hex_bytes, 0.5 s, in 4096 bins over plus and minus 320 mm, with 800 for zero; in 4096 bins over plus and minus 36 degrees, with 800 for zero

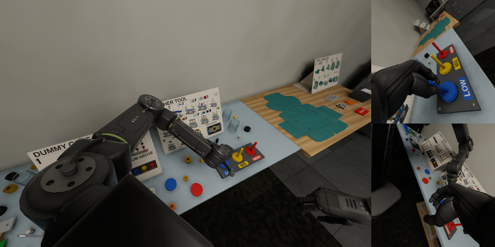R 351 423 57, 0 100 0, -87 0 49, 30, tips 13 18 104, 20 61 105, 5 61 105, -8 34 56, -18 33 50. L 199 567 302, 10 99 9, -71 14 -69, 4, tips 13 -30 105, 20 -45 105, 5 -48 105, -8 -35 48, -18 -35 44. Base. Head 35 46. Camera 655, 0 72 69, 100 0 0

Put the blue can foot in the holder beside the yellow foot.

800800800800800800A018008008008008008008008008008008008008008008008007C683364C7E9801FFF800800800800800800800800800800800800800800800800800800800800
